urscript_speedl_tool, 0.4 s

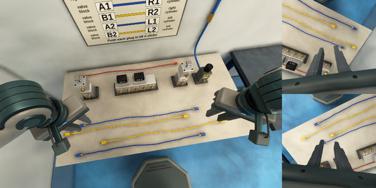R 266 464 112, 3 100 6, -91 0 41, 31. L -221 469 83, -4 100 5, -75 0 -66, 31. Base. Camera 797, -1 92 40, 100 1 0

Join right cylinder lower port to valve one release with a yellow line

speedl(in_tool([-0.034, 0.032, 0.159, 0.05, -0.08, 0.57]), a=5) # right
rq_move(194) # right
speedl(in_tool([-0.100, 0.125, 0.157, -0.05, -0.07, -0.57]), a=5) # left
rq_move(194) # left
set_base([0.000, 0.000, 0.000])
